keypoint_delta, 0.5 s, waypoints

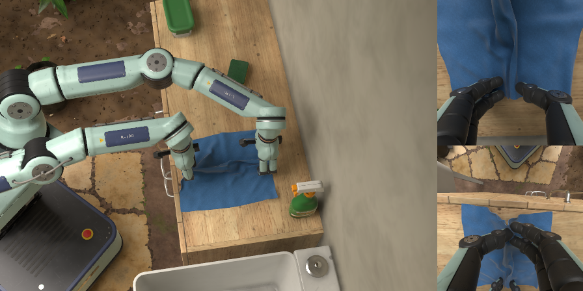R -79 1622 724, 9 99 5, -16 -3 99, 0, tips 0 -6 173, 15 9 176, -15 9 176. L 163 1668 767, 0 100 -2, -15 2 99, 22, tips 0 21 175, 15 -23 177, -15 -23 177. Camera 2509, 1 90 44, 100 -1 0

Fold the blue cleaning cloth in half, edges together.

R500500500t500520489i500481491m500482492 L500503501497500518503499480t500511503i500494501m500492502
